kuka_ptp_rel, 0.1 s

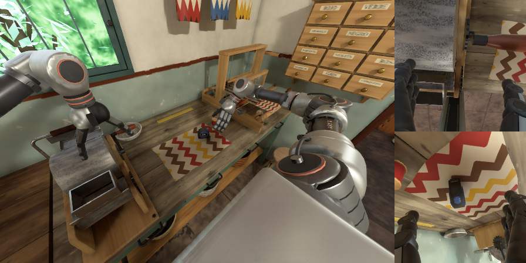R joints 46 84 -54 79 -61 72 23, 518 -531 1004, 25 48 -84, -81 57 9, 126, tips 0 -75 145, 23 74 147, 0 74 147, -23 74 147. L joints 92 7 -71 70 -95 109 -28, 558 -18 1141, 0 0 -100, 0 -100 0, 126, tips 0 76 145, 23 -74 147, 0 -74 147, -23 -74 147. Torso joints 731. Base. Head -40 42. Camera 115 -54 1468, 58 -48 -66, -64 -77 0

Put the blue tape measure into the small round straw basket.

R: PTP_REL {A1 0.97, A2 -0.99, A3 -1.32, A4 -0.63, A5 0.05, A6 -0.73, A7 -2.58}
